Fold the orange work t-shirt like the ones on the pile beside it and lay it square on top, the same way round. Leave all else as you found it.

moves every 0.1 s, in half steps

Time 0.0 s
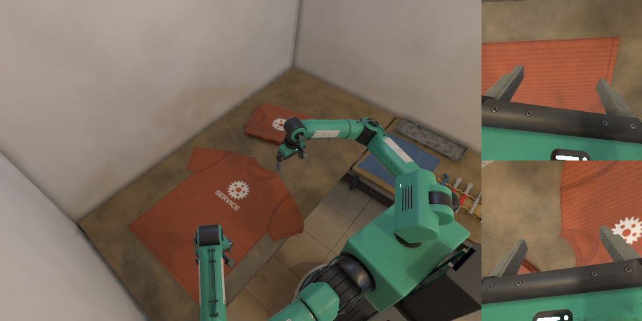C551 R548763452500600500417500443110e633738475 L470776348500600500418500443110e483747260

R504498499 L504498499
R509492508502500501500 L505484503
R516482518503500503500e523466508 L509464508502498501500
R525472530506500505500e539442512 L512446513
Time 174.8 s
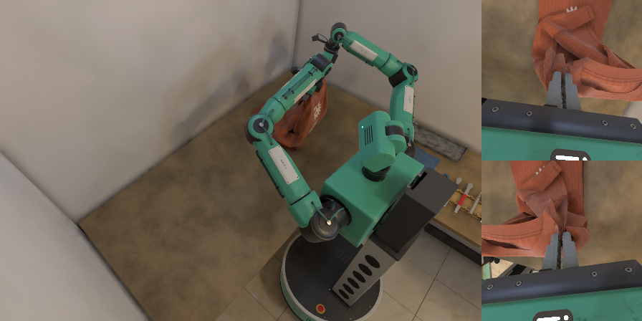C551 R592727563474596493538517591005e685715539 L569727519489596524546483587003e514698440

L501498498
hold
hold
hold
B497504502
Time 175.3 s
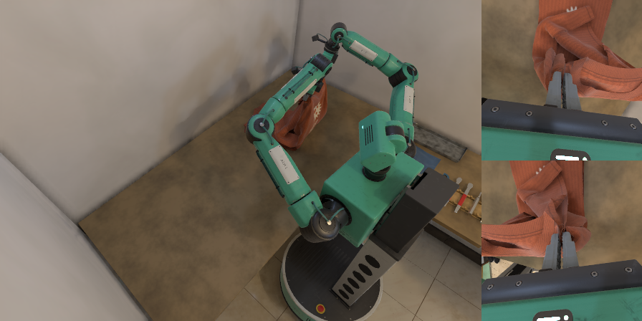C551 R592727563474596493538517591005e685715539 L570727519489596524546483587003e514698440

B489513507
B479525513
B471535518
B468540521
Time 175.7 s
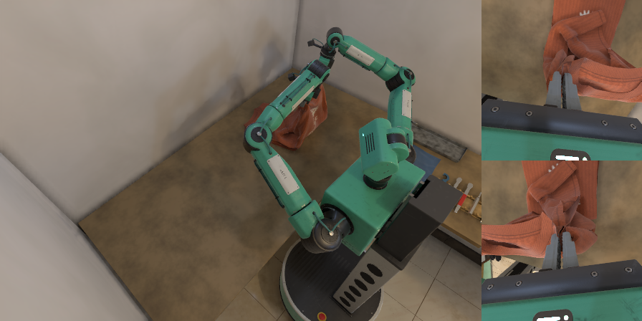C551 R584727550474596492535517592005e678714529 L563727505488596524543484589003e510698423

B469538521
B473532518
B481522512
B492510505
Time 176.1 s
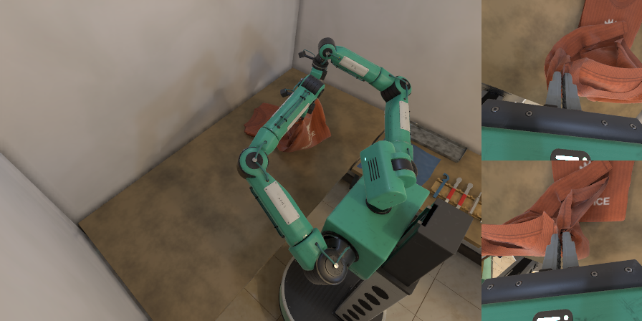C551 R573727529475596491530516594005e668715514 L555727483487596524538483591003e506698401

hold
hold
hold
hold
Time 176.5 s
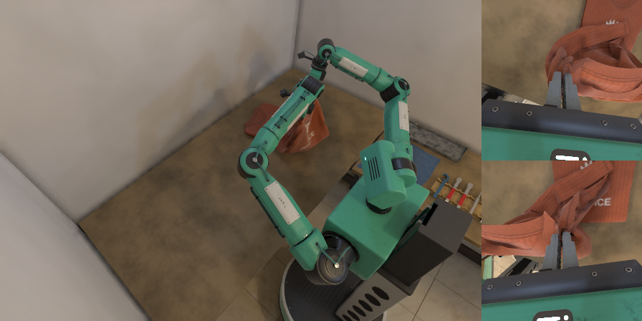C551 R573728530475596490530517594005e668715513 L555728484486596523538484591003e506698400

hold
hold
hold
hold
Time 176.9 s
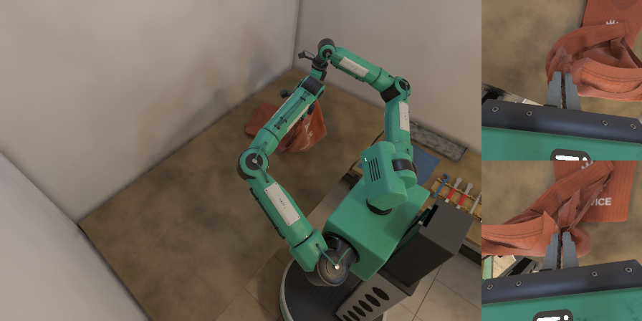C551 R573727529475596491530517594005e668715513 L554727483486596523538483591003e506698400

hold
hold
hold
hold
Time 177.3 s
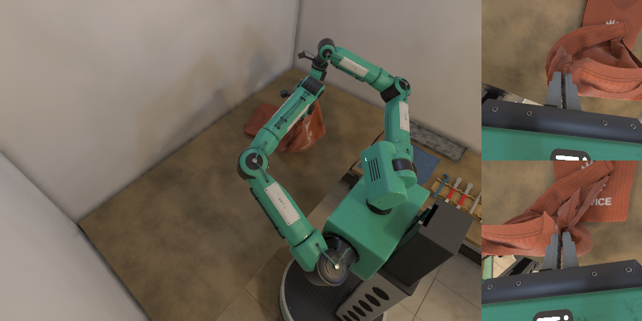C551 R573727529475596491530517594005e668715513 L555727483486596523538483591003e506698400

hold
hold
hold
hold
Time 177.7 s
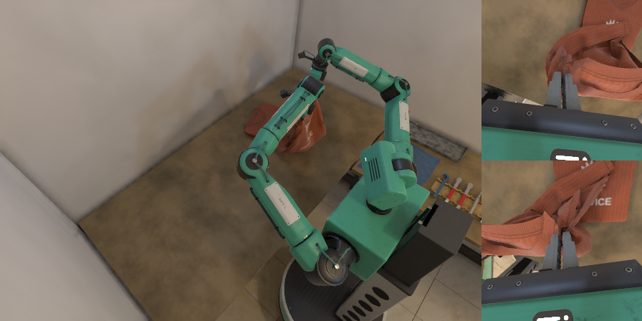C551 R573727529475596491530517594005e668715513 L555727483486596523538483591003e506698400

hold
hold
hold
hold
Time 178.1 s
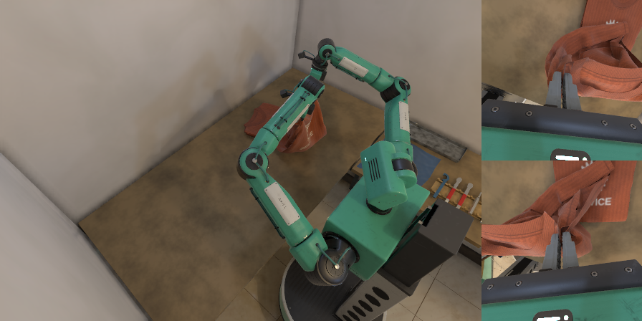C551 R573727529475596491530517594005e668715513 L555727483486596523538483591003e506698400

hold
hold
hold
hold
